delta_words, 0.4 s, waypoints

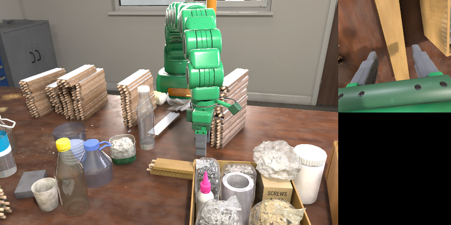R 85 453 734, 0 100 0, -25 0 -97, 66. Camera 569, -1 43 90, 100 3 0

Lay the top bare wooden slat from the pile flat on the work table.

R left 1 down 76 near 1 tipaway 0
